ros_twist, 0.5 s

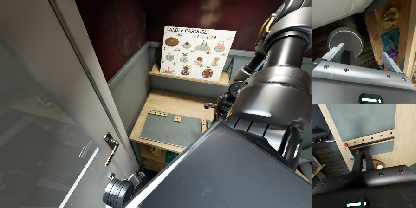R 193 -561 163, 0 0 -100, 62 -78 0, 11. L 253 -18 60, 13 -22 -97, 7 -97 23, 110. Base. Head -38 47. Camera 114 -49 749, 54 -42 -73, -62 -79 0

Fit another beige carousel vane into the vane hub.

right_twist: {linear: {x: -0.156, y: -0.120, z: 0.089}, angular: {x: -0.03, y: 0.05, z: 0.00}}
right_gripper: {position: 0.000}
left_twist: {linear: {x: 0.000, y: 0.000, z: 0.000}, angular: {x: 0.00, y: 0.00, z: 0.00}}
left_gripper: {position: 0.110}
cmd_vel: {linear: {x: 0.000, y: 0.000}, angular: {z: 0.000}}
head: {pan: 0.00, tilt: 0.00}
